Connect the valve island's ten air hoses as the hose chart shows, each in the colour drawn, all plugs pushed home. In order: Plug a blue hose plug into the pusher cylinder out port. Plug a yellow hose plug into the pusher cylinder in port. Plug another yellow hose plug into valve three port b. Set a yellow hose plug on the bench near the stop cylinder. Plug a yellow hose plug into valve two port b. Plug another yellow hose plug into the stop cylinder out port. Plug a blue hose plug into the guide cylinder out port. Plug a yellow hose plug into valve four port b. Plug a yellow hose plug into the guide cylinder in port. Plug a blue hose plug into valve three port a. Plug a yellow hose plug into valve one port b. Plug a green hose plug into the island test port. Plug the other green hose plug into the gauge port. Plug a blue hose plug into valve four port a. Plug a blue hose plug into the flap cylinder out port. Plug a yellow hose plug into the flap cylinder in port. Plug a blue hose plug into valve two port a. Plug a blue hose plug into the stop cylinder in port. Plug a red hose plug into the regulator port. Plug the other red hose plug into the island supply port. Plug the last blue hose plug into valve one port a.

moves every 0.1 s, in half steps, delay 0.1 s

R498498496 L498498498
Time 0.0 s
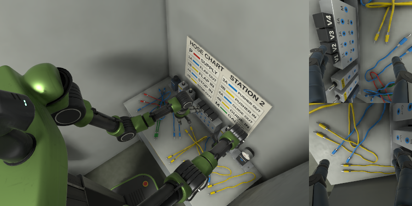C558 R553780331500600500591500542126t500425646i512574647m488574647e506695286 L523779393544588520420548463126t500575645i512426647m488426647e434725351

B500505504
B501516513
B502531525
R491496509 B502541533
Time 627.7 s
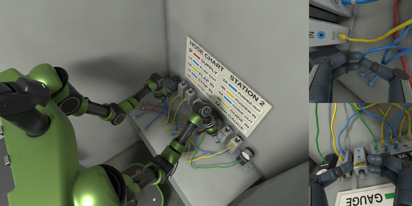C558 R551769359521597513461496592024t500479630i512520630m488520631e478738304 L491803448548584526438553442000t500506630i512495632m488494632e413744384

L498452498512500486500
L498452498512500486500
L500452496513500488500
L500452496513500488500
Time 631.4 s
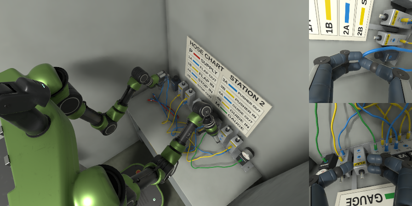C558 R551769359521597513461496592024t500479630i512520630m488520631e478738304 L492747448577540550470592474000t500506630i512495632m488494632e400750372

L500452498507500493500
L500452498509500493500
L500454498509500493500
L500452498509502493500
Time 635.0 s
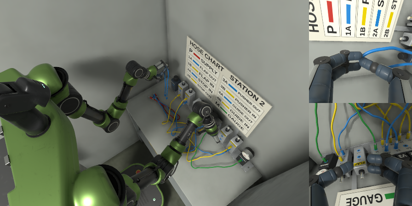C558 R551769359521597513461496592024t500479630i512520630m488520631e478738304 L492724448581524553479597487000t500506630i512495632m488494632e403749375

hold
hold
hold
hold
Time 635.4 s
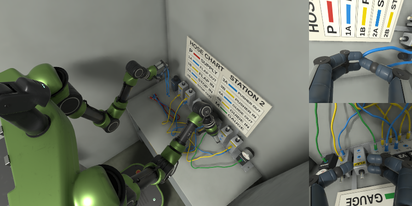C558 R551769359521597513461496592024t500479630i512520630m488520631e478738304 L492724448581524553479597487000t500506630i512495632m488494632e403749375

hold
hold
hold
hold
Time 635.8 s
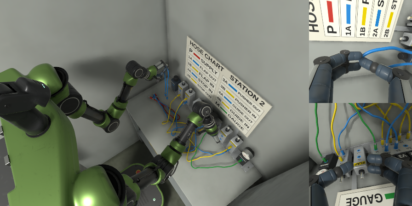C558 R551769359521597513461496592024t500479630i512520630m488520631e478738304 L492724448581524553479597487000t500506630i512495632m488494632e403749375

hold
hold
hold
hold
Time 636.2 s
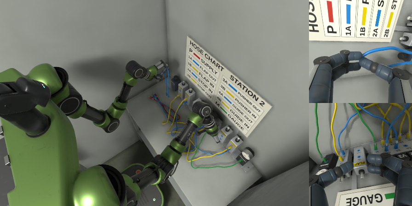C558 R551769359521597513461496592024t500479630i512520630m488520631e478738304 L492724448581524553479597487000t500506630i512495632m488494632e403749375

hold
hold
hold
hold
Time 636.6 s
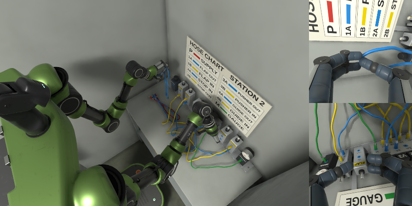C558 R551769359521597513461496592024t500479630i512520630m488520631e478738304 L492724448581524553479597487000t500506630i512495632m488494632e403749375

hold
hold
hold
hold
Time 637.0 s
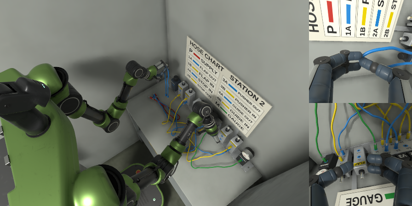C558 R551769359521597513461496592024t500479630i512520630m488520631e478738304 L492724448581524553479597487000t500506630i512495632m488494632e403749375

hold
hold
hold
hold
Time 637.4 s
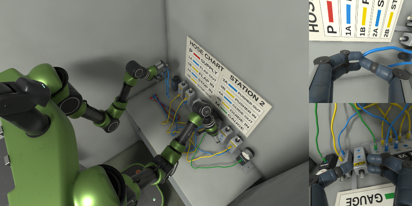C558 R551769359521597513461496592024t500479630i512520630m488520631e478738304 L492724448581524553479597487000t500506630i512495632m488494632e403749375

hold
hold
hold
hold
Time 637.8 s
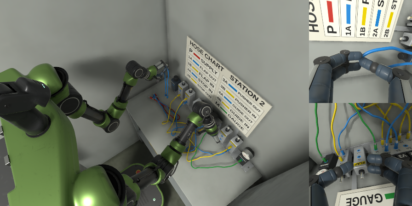C558 R551769359521597513461496592024t500479630i512520630m488520631e478738304 L492724448581524553479597487000t500506630i512495632m488494632e403749375

hold
hold
hold
R501498492 L493498493502502502500
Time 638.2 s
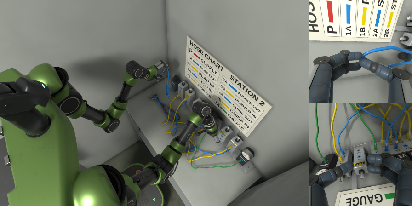C558 R551769359521597513461496592024t500479630i512520630m488520631e478738304 L492724448581524553479597487000t500506630i512495632m488494632e403749375

R502500484 L488498487505502507500
R505500473498498502500 L482498482508504515500
R506500465497496504500 L477498477510506519500
R509500463495494507500 L475500475511506523500
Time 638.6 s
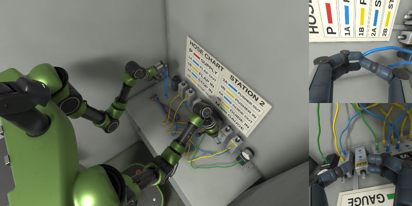C558 R552769356520597513460496592024t500479630i512520630m488520631e478739302 L490724446581527552473596491000t500506630i512495632m488494632e403749374

R511502460495496507500 L474502473513508523500
R511502460495496505500 L474502471513508523500
R509500461495496505500 L474502471513508523500
R509500461495494505500 L472502469515508522500
